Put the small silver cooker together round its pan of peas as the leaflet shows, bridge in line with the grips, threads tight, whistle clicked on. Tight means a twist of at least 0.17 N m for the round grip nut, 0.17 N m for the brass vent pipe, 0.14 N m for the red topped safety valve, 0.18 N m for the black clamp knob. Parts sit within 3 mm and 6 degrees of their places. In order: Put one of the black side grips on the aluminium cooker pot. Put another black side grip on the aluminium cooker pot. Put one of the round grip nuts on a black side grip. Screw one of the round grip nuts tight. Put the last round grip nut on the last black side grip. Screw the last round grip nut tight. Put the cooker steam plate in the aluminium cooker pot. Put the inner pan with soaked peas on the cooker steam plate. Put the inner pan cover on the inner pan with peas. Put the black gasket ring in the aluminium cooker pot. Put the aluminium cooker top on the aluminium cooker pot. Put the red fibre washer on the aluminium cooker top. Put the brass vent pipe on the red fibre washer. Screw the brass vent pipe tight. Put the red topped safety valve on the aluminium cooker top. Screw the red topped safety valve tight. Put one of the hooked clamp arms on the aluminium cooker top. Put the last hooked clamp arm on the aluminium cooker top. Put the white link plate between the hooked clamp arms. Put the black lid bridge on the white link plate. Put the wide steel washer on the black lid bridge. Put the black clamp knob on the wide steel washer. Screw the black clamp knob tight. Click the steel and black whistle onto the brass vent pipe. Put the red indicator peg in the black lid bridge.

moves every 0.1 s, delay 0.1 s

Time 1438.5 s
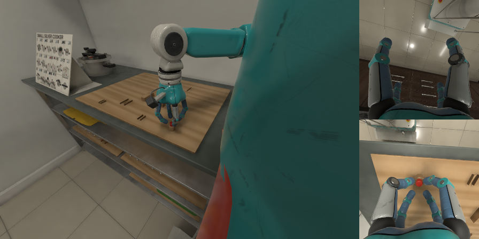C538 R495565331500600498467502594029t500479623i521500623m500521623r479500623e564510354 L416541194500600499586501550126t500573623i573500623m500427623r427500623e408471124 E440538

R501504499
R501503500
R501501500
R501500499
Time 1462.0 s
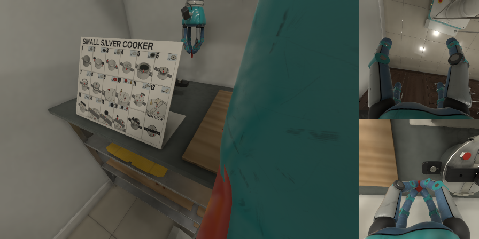C538 R512516388500600500463500593010t500488623i512500623m500512623r488500623e577465355 L414535192500600499586501550126t500573623i573500623m500427623r427500623e406465122 E440538

B513499501
B513499501
B512499501
B512499500
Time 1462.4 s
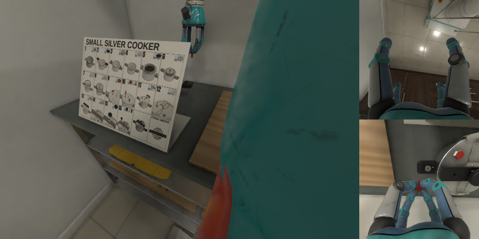C538 R512520388500600500462500593010t500488623i512500623m500512623r488500623e577469355 L415539191500600499586501551126t500573623i573500623m500427623r427500623e407469121 E440538

B511499500
B511499500
B511499500
B511499500
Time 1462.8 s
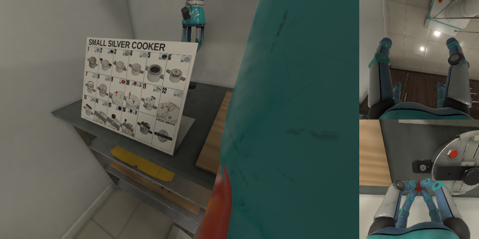C538 R509518388500600500462500592010t500488623i512500623m500512623r488500623e574467355 L413537190500600499586501552126t500573623i573500623m500427623r427500623e406467120 E440538

B511499500
B510499500
B509499500
B510499500
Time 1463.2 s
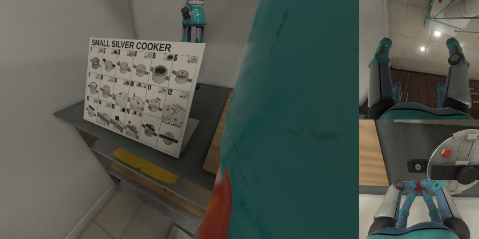C538 R512518388500600500463500593010t500488623i512500623m500512623r488500623e577468354 L413537192500600499586501550126t500573623i573500623m500427623r427500623e405467122 E440538

B510499499
B509499499
B508499499
B508499499
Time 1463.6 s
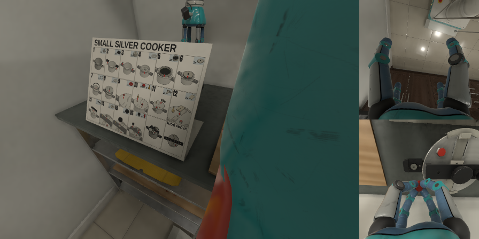C538 R511520390500600500464500593010t500488623i512500623m500512623r488500623e576470356 L411540195500600499587501550126t500573623i573500623m500427623r427500623e403469124 E440538

B508499499
B508499499
B507499499
B507499499
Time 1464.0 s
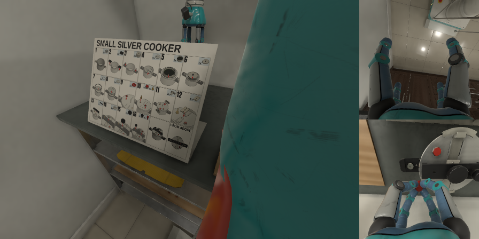C538 R514519384500600500463500593010t500488623i512500623m500512623r488500623e579468350 L415538188500600499586501550126t500573623i573500623m500427623r427500623e407468118 E440538

B507499499
B506499499
B506499499
B506499499
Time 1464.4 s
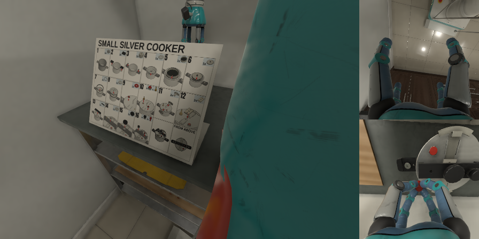C538 R512518388500600500463500593010t500488623i512500623m500512623r488500623e577467355 L413537193500600499587501550126t500573623i573500623m500427623r427500623e405467123 E440538

Ri490499496m501490495r510499495 B505499500
Ri490499496m501490495r510499495 B505499500
Ri490499495m501490495r510499495 B505499500
Ri490499495m501490495r510499495 B504499499
